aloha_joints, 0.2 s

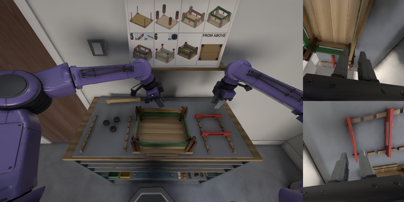R joints 112 63 72 92 -44 -111 -25, 531 -361 142, 0 0 -100, -100 2 0, 26. L joints 117 17 67 85 -28 -68 -19, 515 -57 175, -1 -44 -90, 100 -3 0, 24. Torso joints 756. Base. Camera 130 -1 592, 69 -1 -72, -1 -100 0
[2.050, 0.305, 1.166, 1.491, -0.492, -1.181, -0.329, 0.25, 1.951, 1.091, 1.249, 1.600, -0.772, -1.931, -0.442, 0.27, 0.756, 0.000, 0.000, 0.000]

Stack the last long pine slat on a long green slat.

[2.047, 0.319, 1.174, 1.496, -0.499, -1.202, -0.321, 0.25, 1.953, 1.090, 1.249, 1.599, -0.770, -1.934, -0.440, 0.27, 0.754, 0.000, 0.000, 0.000]
